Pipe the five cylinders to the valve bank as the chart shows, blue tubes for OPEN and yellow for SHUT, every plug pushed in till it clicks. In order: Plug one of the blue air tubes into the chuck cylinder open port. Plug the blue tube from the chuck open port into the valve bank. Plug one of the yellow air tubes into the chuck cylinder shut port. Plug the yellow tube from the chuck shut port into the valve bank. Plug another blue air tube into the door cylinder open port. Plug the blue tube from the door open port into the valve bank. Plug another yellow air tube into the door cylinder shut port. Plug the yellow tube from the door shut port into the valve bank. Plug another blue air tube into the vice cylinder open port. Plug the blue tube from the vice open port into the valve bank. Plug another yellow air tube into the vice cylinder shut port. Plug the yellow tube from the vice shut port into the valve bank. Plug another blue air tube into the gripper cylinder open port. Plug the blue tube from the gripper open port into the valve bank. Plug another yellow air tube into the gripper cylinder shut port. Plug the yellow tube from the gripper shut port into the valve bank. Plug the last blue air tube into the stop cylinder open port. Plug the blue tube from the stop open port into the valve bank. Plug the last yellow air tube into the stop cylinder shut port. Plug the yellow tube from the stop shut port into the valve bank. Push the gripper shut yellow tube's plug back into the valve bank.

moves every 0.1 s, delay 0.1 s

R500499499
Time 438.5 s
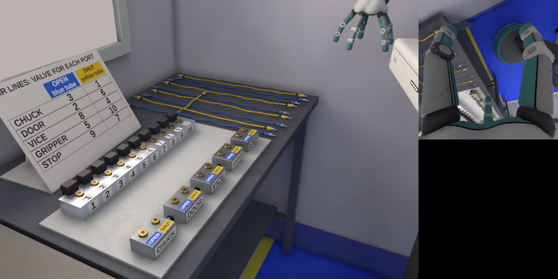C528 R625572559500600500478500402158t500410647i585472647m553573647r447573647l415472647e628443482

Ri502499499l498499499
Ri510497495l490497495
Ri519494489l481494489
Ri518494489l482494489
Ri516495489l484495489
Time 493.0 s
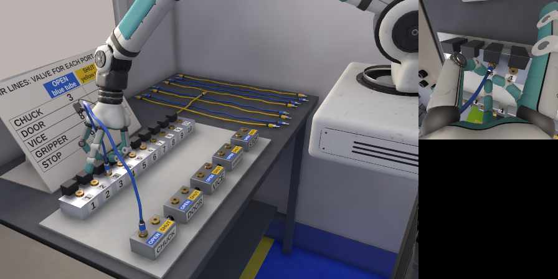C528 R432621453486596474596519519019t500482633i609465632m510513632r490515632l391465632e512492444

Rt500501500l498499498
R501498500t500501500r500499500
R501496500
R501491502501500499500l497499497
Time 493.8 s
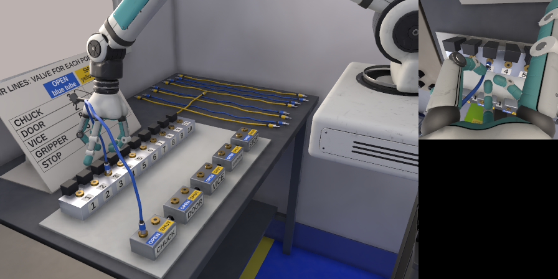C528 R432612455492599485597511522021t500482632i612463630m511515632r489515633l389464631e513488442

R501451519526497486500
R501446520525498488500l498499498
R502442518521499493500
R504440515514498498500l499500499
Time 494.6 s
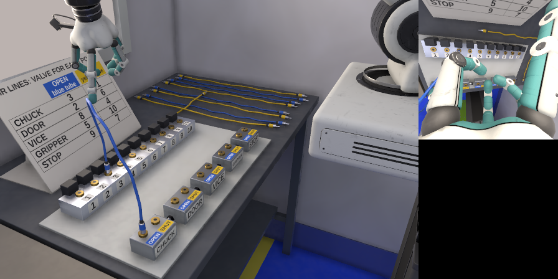C528 R435567471502596528596490527021t500482632i612463630m511515632r489515632l387464629e524469431

R541488536490499502500
R545496537489497500500
R545501535490491499500
R541507530492480499500
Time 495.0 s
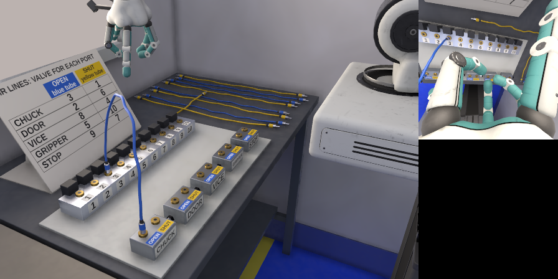C528 R453563486500599514594496533021t500482632i612463630m511515632r489515632l387464629e537460438

R537513525496469499500
R534517521498462499500
R532519518499459499500
R530519517499459499500
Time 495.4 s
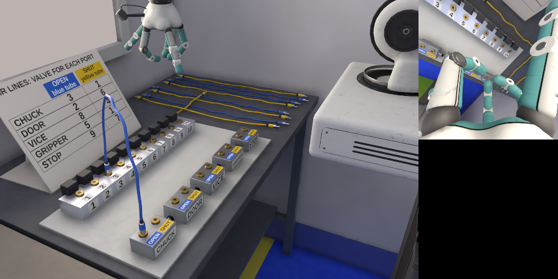C528 R468569496496600506567498574021t500482632i612463630m511515632r489515632l387464629e545457443

R529518517500459499500
R530518517500459500500
R530519517500459499500
R530519517500459499500
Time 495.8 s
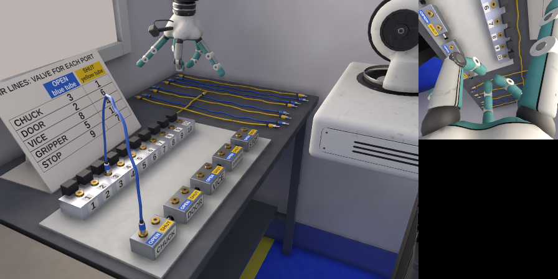C528 R481578504494600503511498599021t500482632i612463630m511515632r489515632l387464629e549456448

R529518517500459499500
R529518517500459499500
R530519517500458499500
R530519517501457499500
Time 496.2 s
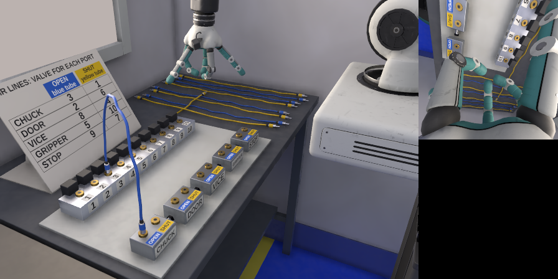C528 R494587511495600499450498586021t500482632i612463630m511515632r489515632l387464629e551458454

R531520517501456499500
R531520517501456499500
R532521518501455499500
R532520518502455499500
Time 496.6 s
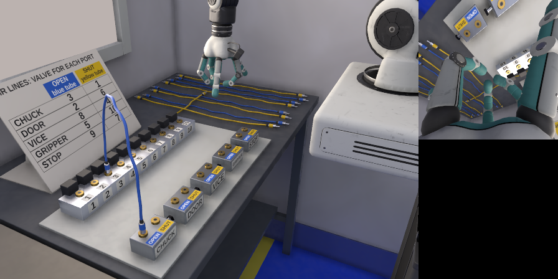C528 R507596519497600497407499536021t500482632i612463630m511515632r489515632l387464629e552462462

R532520517502455499500
R532520517501455499500
R531521517501455500500
R531521518502454500500
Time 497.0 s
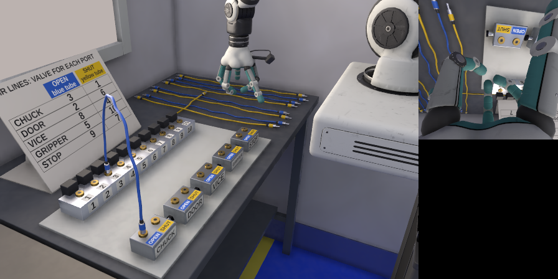C528 R521606528500600497405499468021t500482632i612463630m511515632r489515632l387464629e555466469

R532520518502455500500
R532520517501456500500
R531522516501461500500
R529525515501468501500
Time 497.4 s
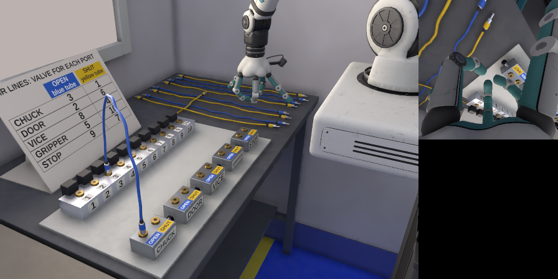C528 R535615536500600499447499415021t500482632i612463630m511515632r489515632l387464629e559472478

R525528514501479501500
R523531512501490500500
R516524508
R507510503
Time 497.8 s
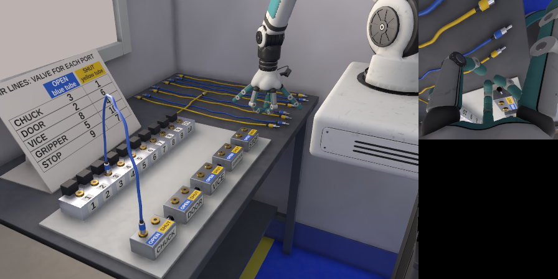C528 R545629542500600499471499404021t500482632i612463630m511515632r489515632l387464629e563481487

hold
hold
hold
hold
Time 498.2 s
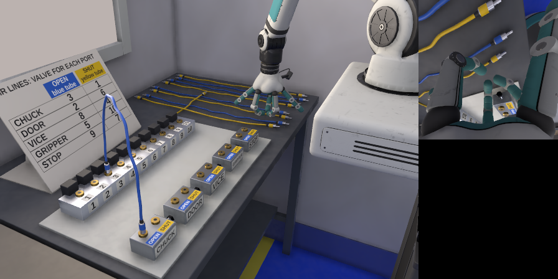C528 R546630543500600500471500404021t500482632i612463630m511515632r489515632l387464629e564483488

hold
hold
R500499498
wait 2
R500502498
R500514498500499500500
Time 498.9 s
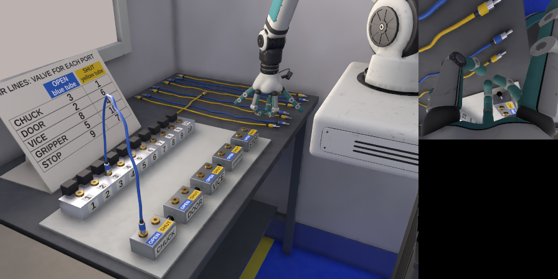C528 R546630542500600500471500404021t500482632i612463630m511515632r489515632l387464629e564482488

R499525498
R499525499
R499519499
R500512499
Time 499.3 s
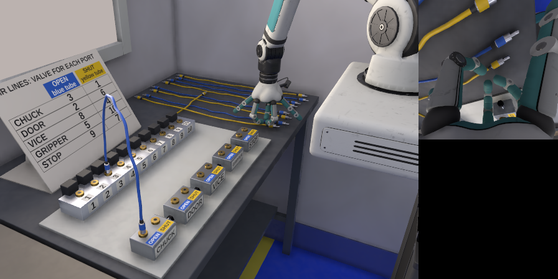C528 R546639542500600499472499404021t500482632i612463630m511515632r489515632l387464629e562489492

R501508498
R501504498
hold
R500502498500499500500
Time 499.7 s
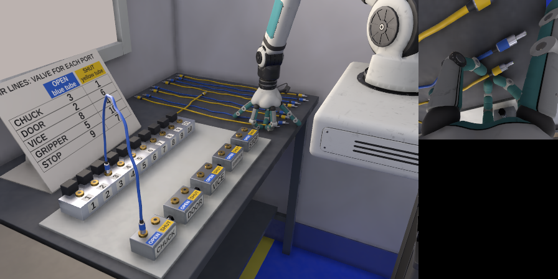C528 R545643542500600500472500404020t500482632i612463630m510515632r489514632l387464629e562492493

Rr500501501
Rm501501501
Rt500499501
Rt500501501m500499501r501500501
Rt500504501m498497501r503497501
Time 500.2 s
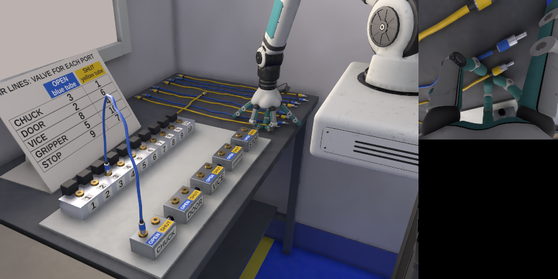C528 R545643542500600501473500404020t500482632i612463630m510514632r489514632l387464629e562492493

hold
R501502498t500505500m497496500r503496500
Rt500505500m497496500r503496500
Rt500505500m497496500r503496500
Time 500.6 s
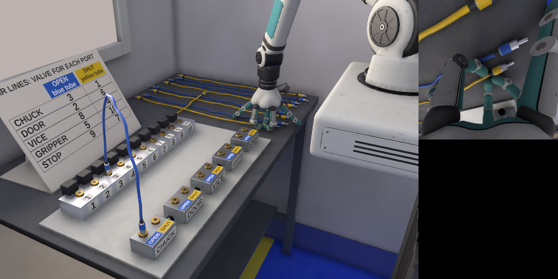C528 R545643542500600501473500404012t500486632i612463630m508511632r492511632l387464629e562492493

Rt500505500m497497500r503496500
Rt500500501m497496500r503496500
Rt500499500r504496501
Rm496495501r501500500
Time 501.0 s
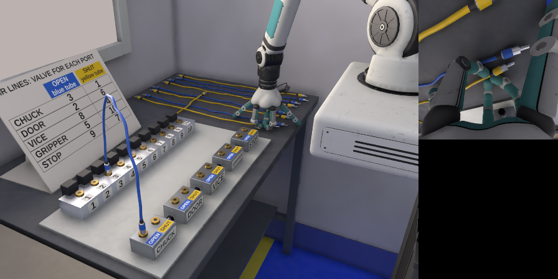C528 R545642542500600500473500404005t500489633i612463630m507508633r494508633l387464629e562492493

Rm495495501
Rm495495501r500502499
Rt500505497m497498497r504496497l502500501
Rt500509494i497501503m496496494r506493495l505501505
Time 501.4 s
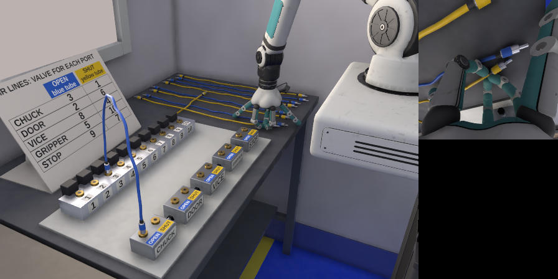C528 R545642542500600500473500404004t500487634i612463630m505505634r493508633l387464629e562492493

R501502500t500511491i494502506m494494491r508491492l506502505
R501494499t500510492i493503506l506502505
R501485498i493503506m494493493l506502505
R501475499i494502505l506502505
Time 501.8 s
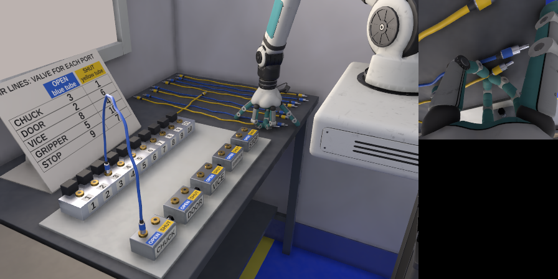C528 R545642542500600500473500404002t500489633i607465634m505505633r494506633l393465634e562491493

R500469499500501500500i494502505l506502504
R500467497500506501500i496501503l506502504
R499470495500513502500l506502504
R499479492501523503500l507502504
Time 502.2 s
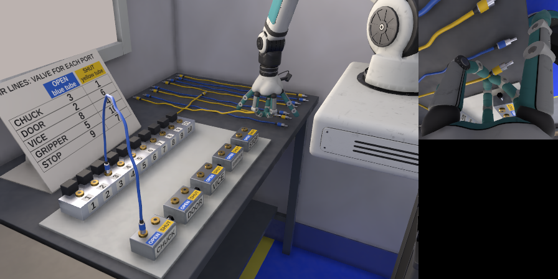C528 R545630542499600500469500405002t500489633i601467640m505505633r494506632l400468639e564482488

R498489489502533503500
R497495487503539504500l504501502
R496498486504542504500l504501502
R497500487504538503500
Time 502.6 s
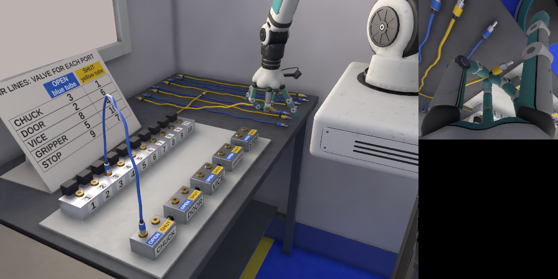C528 R544624538495600505429500429002t500489633i600467640m505505633r494506632l407469643e565475483

R498500489504532502500l503501501
R498500491504529501500l502501501
R497500492504526501500
R498500492503523501500
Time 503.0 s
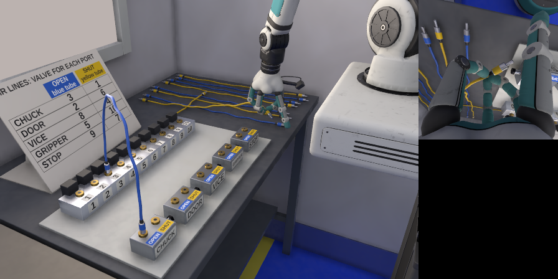C528 R543624533497599513403500474002t500489633i600467640m505505633r494506632l410471645e562472480

R499500492503522500500
R499500492503522500500
R498499493503522500500
R498499493503523500500
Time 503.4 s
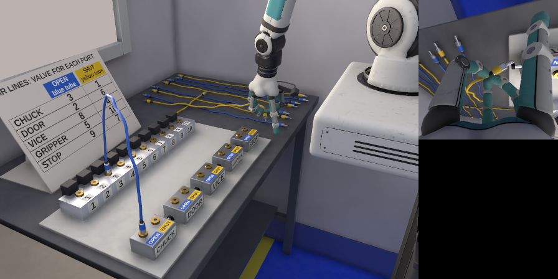C528 R542624530502598518400500508002t500489633i600467640m505505633r494506632l411471645e559471477

R498500493503523499500
R498500493503522499500
R499499495502515500500
R501499497501507500500
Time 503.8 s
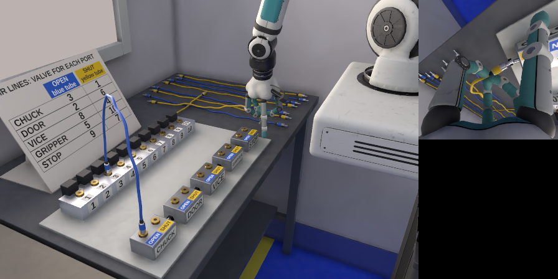C528 R541624528510597521409500541002t500489633i600467640m505505633r494506632l411471645e556472476

hold
R501500499
hold
hold
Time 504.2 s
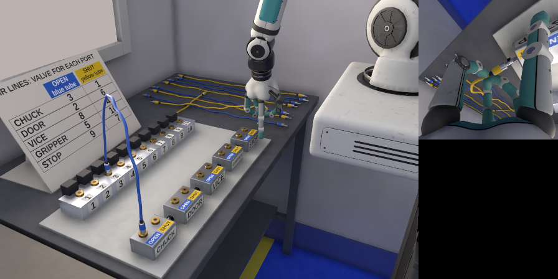C528 R541625527511597521411500546002t500489633i600467640m505505633r494506632l411471645e555472475

R500507501501499500500
R499515503502498500500t500508494m494494494r506493494
R499515502502498500500m495495494r506494494
R500510499t500507495m495495495r505494495
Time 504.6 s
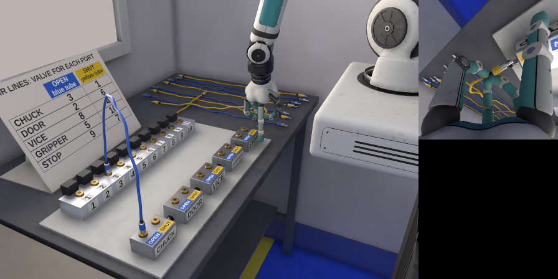C528 R540628528511597523411499545002t500489633i600467640m505505633r494506632l411471645e554474477

R499504495r505495495
R497500491
R497497493499500501500t500506495m496496495
R498495497498500501500r505495496
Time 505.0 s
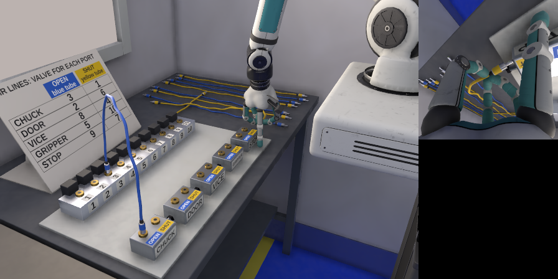C528 R539631526510597524410499544002t500488633i600467640m505505633r494506633l411471645e552476478

R499492497497501501500
R498490496496501502500
R497489495495501502500
R495489494494500502500
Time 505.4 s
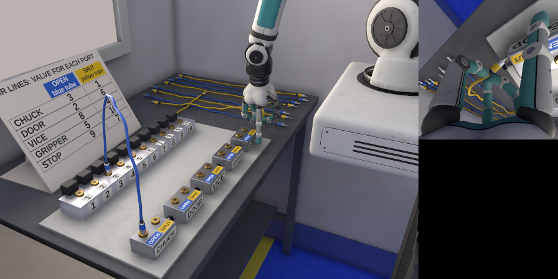C528 R538628525509598519411499545003t500488633i600467640m506505633r494506633l411471645e553474477

R494489493493500503500r505496496
R494490492493501504500t500506495
R495492490494501503500m495497497
R495494489494501503500
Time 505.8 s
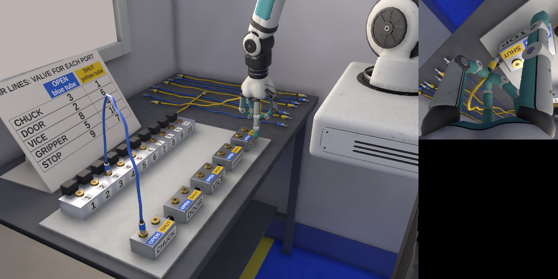C528 R536624522505599510411500546002t500488633i600467640m506504632r495506632l411471645e555471475

R494495487493501504500m495498497
R494497488494500504500
R497499492496500502500
hold
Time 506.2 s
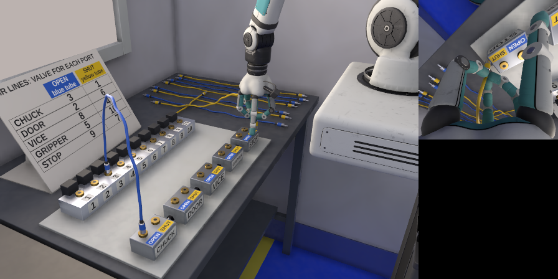C528 R533622517500600501411500546002t500488633i600467640m506503632r495506632l411471645e556470474

hold
hold
hold
hold
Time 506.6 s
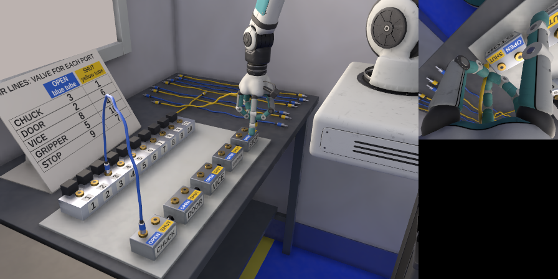C528 R533622516500600499411500547002t500488633i600467640m506503632r495506632l411471645e556470474

hold
R502499500
hold
hold
hold
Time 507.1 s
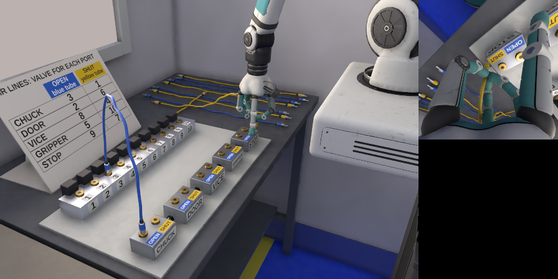C528 R533622517500600499411500547002t500488633i600467640m506503632r495506632l411471645e556470474

Rt500510492i501500499m493496494r506493494l497499499
R501498499t500515487m490492489r509489489l497499498
R502490502501499500500t500516486m489491488r510488488l499500499
R504479505t500516486i502499499l501500500
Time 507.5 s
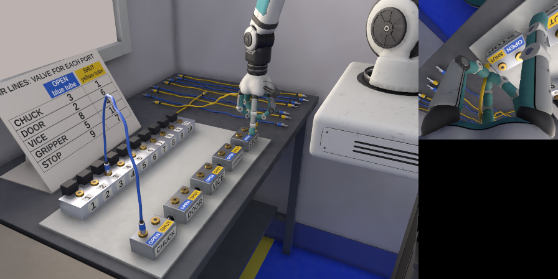C528 R533622517500600499411500547000t500489633i598468641m505502631r495506631l409470644e556470474

R504467504500497500500l502501501
R502459500500493500500
R499449496500490500500i501500499r510487488
R497442493500488500500
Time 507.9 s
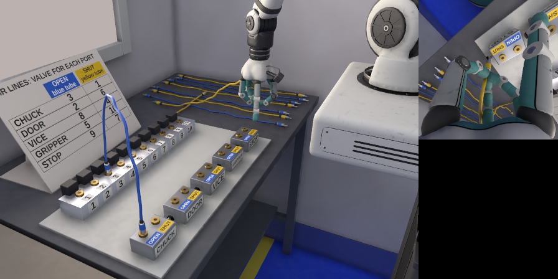C528 R534609518500600500409500541000t500489633i600467640m505502631r495506632l410471645e561462467

R497439491500487500500i498501501
R497438489500487500500i496501502
R495439487500486500500i496501503
R493441483500485500500i496501502
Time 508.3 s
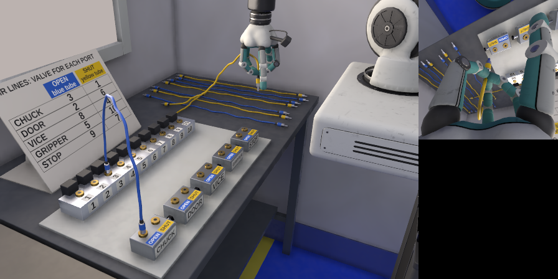C528 R532582515500600501403499523000t500489633i598468641m505502631r495506632l410471645e569450449

R490444479500485500500
R486450475499486499500i501500499
R481464469499488499500i499501501
R476480464499490500500i497501501
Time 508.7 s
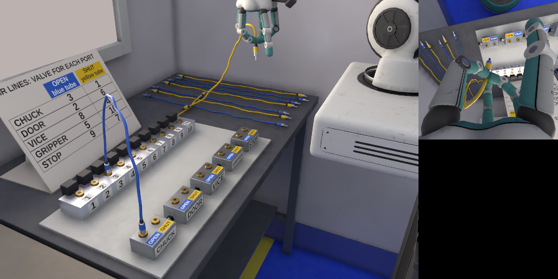C528 R528558506500600501400500501000t500489633i594469643m505502631r495506632l410471645e577444432

R470497459499493500500i497501501
R465510456500496500500
R462519460500497501500i497501501
R460526466499498501500
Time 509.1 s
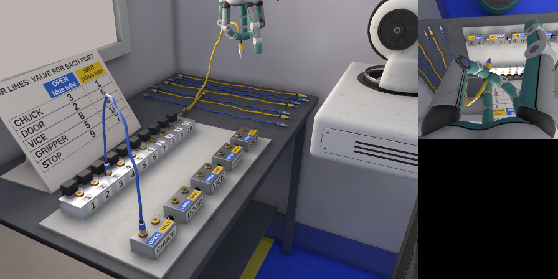C528 R515555488501600501401501489000t500489633i592470644m505502631r494506632l410471645e578443425

R457532472
R455535477
R454537480
R455538480
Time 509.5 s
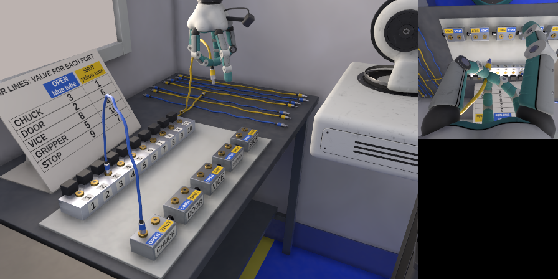C528 R496568474501600501401501488000t500489633i589471645m505502631r494506632l410471645e565445431

R457537477
R461536472
R467534465
R474531459501500501500
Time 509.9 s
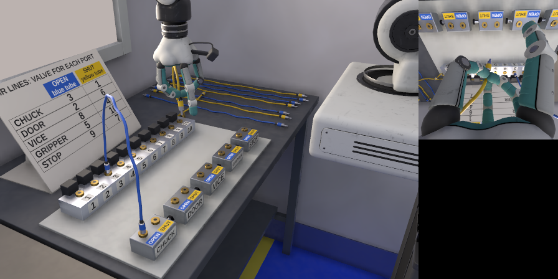C528 R477585463501600500401501488000t500489633i589471645m505502631r494506632l410471645e546453434

R488527455503501500500
R502523452505503499500
R516518450508504498500
R525515449510505498500
